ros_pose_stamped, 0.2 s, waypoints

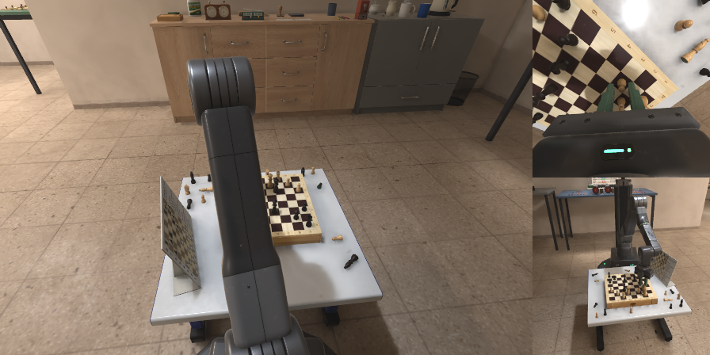R 630 90 481, 0 0 -100, 63 78 0, 25. Base. Camera -81 1 1075, 79 1 -61, 1 -100 0
pose: {position: {x: 0.6298, y: 0.0898, z: 0.4806}, orientation: {x: 0.334, y: 0.942, z: -0.002, w: 0.001}}
gripper: {position: 0.0249}
base: {forward: 0.0000, left: 0.0000, turn_left: 0.000}

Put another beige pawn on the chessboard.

pose: {position: {x: 0.6311, y: 0.1049, z: 0.5069}, orientation: {x: 0.347, y: 0.938, z: 0.001, w: -0.001}}
base: {forward: -0.0001, left: -0.0001, turn_left: 0.000}
